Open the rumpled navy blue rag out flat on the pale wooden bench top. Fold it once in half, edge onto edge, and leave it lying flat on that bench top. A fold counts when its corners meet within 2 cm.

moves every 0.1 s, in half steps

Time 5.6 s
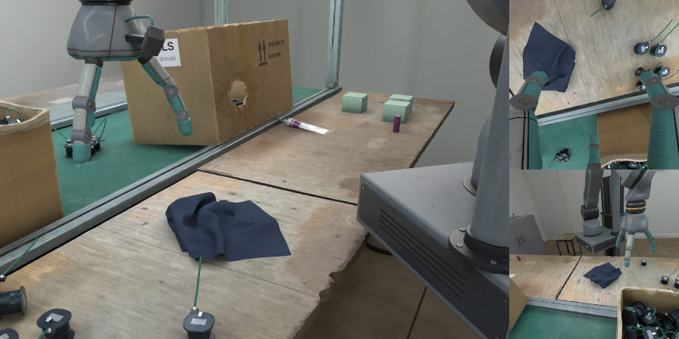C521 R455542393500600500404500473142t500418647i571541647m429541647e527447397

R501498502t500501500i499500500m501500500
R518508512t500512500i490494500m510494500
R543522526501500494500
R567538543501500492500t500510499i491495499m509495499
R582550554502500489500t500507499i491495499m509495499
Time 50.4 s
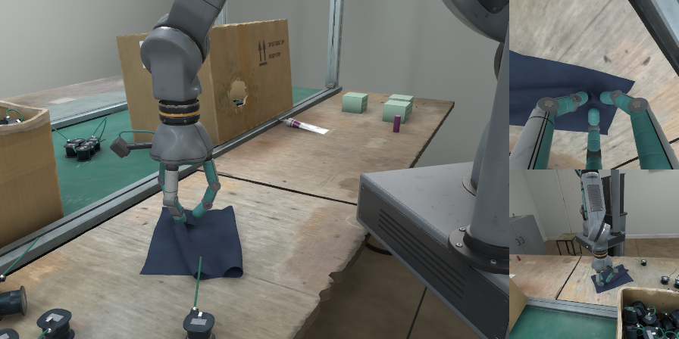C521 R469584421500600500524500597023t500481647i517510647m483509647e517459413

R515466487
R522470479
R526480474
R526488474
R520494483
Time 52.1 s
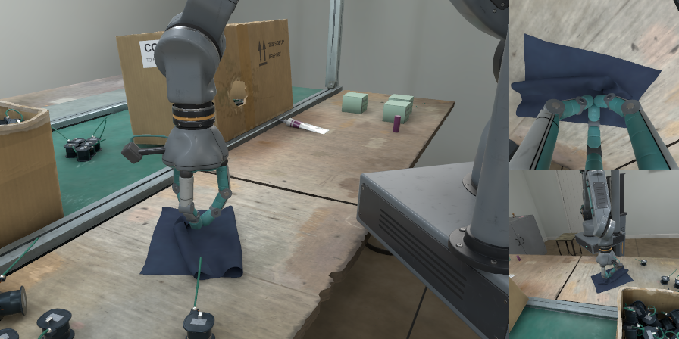C521 R475584414501600500524500597001t500491645i508504644m493504645e519456409

R456502546t500509496i489494494m511494493
R455500547t500510495i488493493m513493492
R455498547t500499501i501501501m500500501
R456498546t500503499i496498498m505497498
R456498546t500507497i491495495m510494494
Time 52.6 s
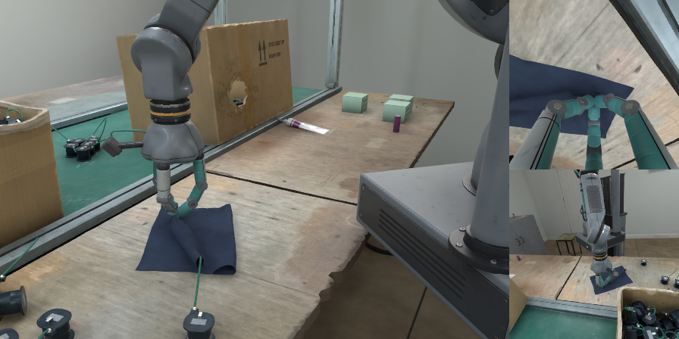C521 R466584423501600499524500597000t500492645i507504644m494504645e515461414

R460498543t500506497i493496496m508495495
R460498540t500503498i496498498m505497497
R465498537t500502499i498499499m503498498
R469498532t500501500i499500500m502499499
R481498521i500501500m501500500
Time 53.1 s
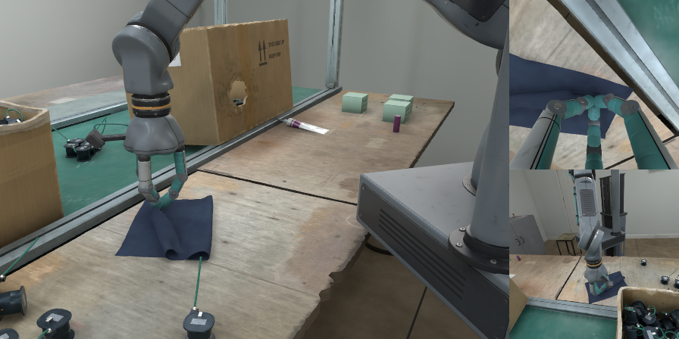C521 R456584432501600499524500597000t500491646i507503645m494503645e512467419

Rt500501500i500501500m501500500
Rt500501500i500501501
Rt500499500i500500501m500499500
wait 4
Ri501501500m500501500
R502496499
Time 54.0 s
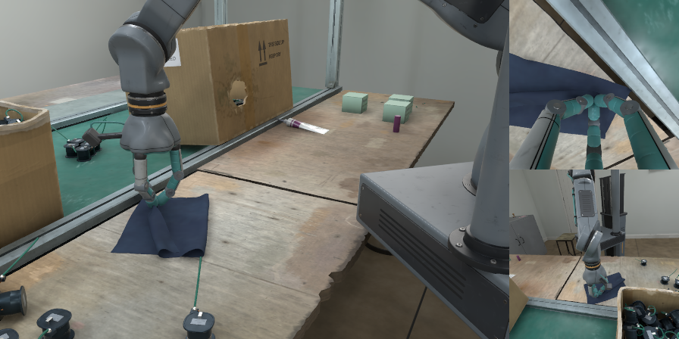C521 R455584433500600500524500597002t500490646i508504646m493504646e511468420

R507478490
R514456475501500502500
R527450452
R536460430t500499501i501500501m498501501
R543476411
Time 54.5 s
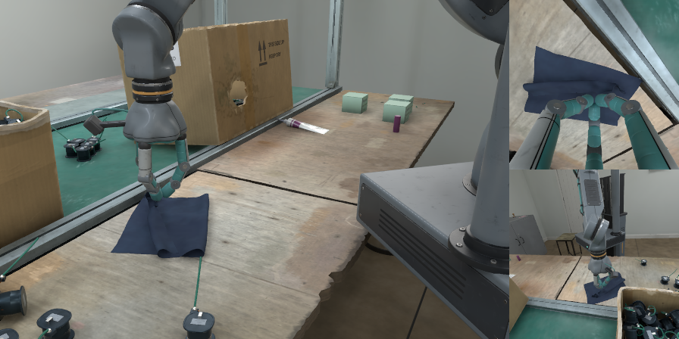C521 R459577424499600500524500597004t500490646i510505647m492505646e516461415

R540484415
R527492444
R513496476m499500500
hold
hold
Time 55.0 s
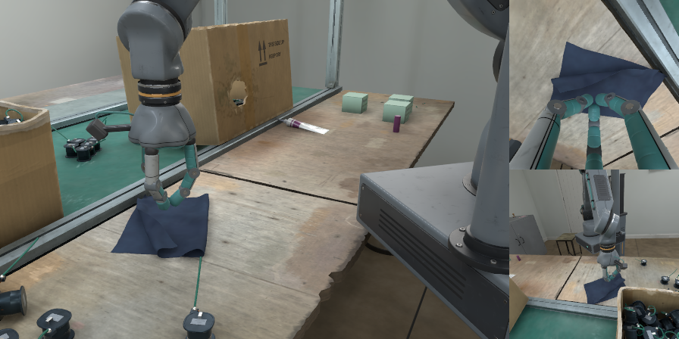C521 R464576415500600500524500597006t500489647i510505647m491505647e518456409

hold
hold
hold
hold
hold
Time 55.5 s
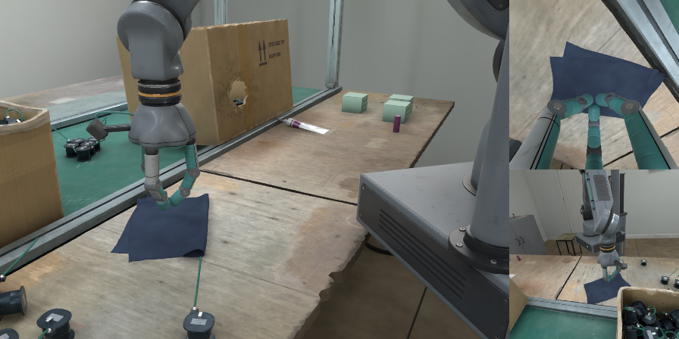C521 R464576415500600500524500597006t500489647i510505647m491505647e518456409

hold
R501504512
R499512523
R499522530
R498528528
R499532523
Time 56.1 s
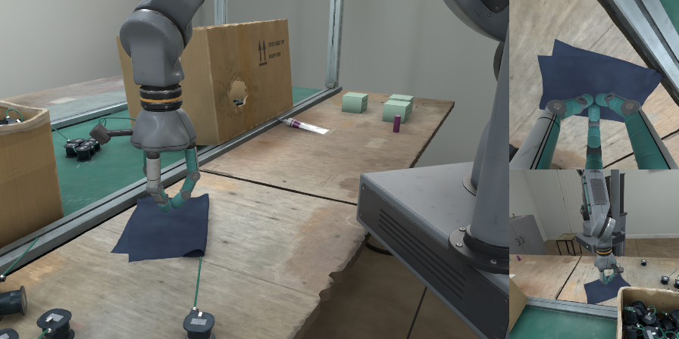C521 R463579419500600500524500597006t500489647i510505647m491505647e517459411

R500532514
R502522506
R502510503
hold
hold
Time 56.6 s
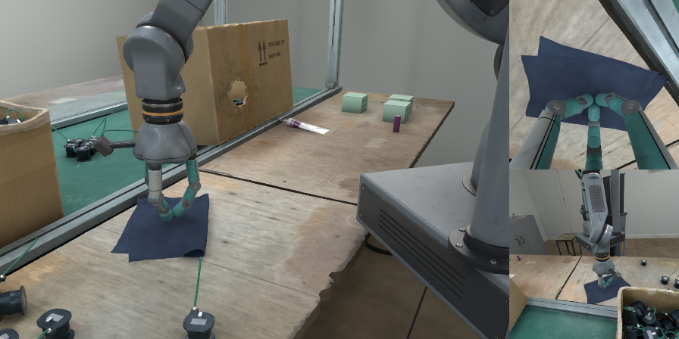C521 R463584421500600500524500597006t500489647i510505647m491505647e514461413

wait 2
R502502499
R502508499
R502512499
R501512502
R501512502
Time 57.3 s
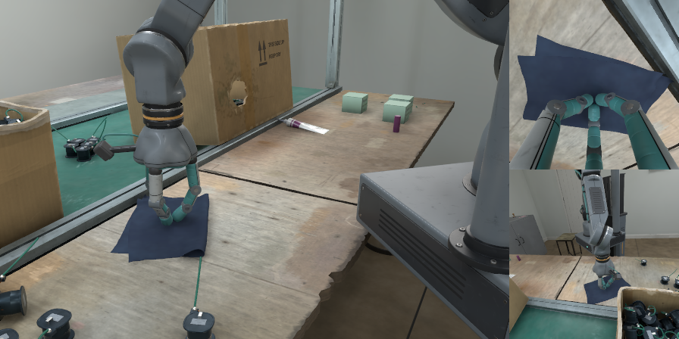C521 R463586421500600500524500597006t500489647i510505647m491505647e514463413

R501512502
R503498500
Rt500499500
hold
Rt500499500i500501500
hold
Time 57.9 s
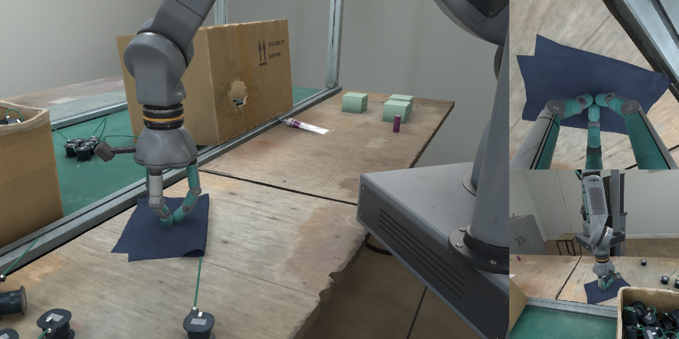C521 R463586421500600500524500597006t500489647i509506647m491505647e514463413

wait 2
R503498498
R514500492
R524500485
R535500480
R540500477
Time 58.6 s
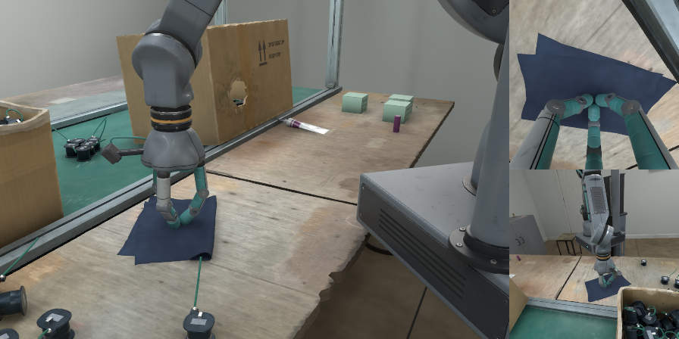C521 R467586419500600500524500597006t500489646i509506647m491505646e515461412

R542500476
R542500476
R540500477
R535500477499500498500m499501500
R524500485
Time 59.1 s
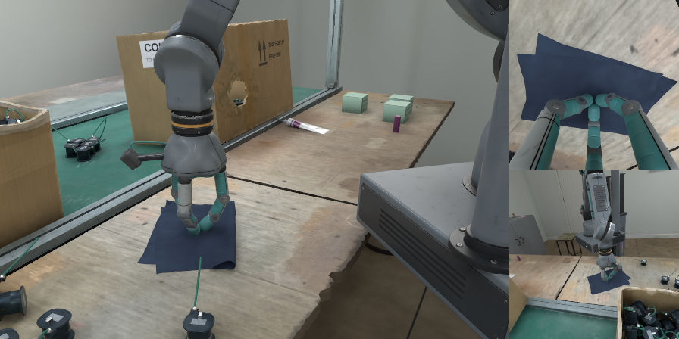C521 R475586414500600500524500597006t500489646i509506647m491505646e518457409

hold
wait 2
R502496499t500498501i502501500m498501501
R499480491500502500500t500491501i508504500m493504501
R495464482500506500500t500490500
R488464459500516500500t500495500i505502500m496502500
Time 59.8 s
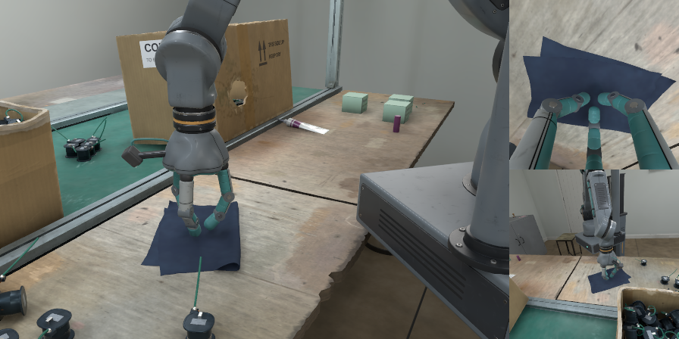C521 R476583412500600500525500597019t500482647i515508646m486508647e519455407

R482474439500526500500i501501500
R479486425500534500500t500502500
R475490420500536500500
R478494420500534500500
R477498423498530501500
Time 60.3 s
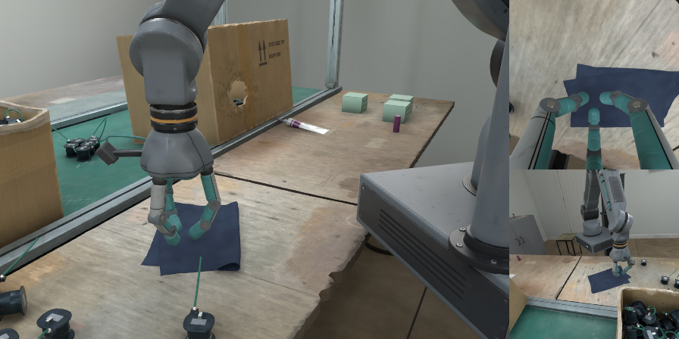C521 R471580396500600500547499588020t500482647i516509646m484509647e519455398

R481514435498522501500
R485528452
R492526471500506500500
hold
hold
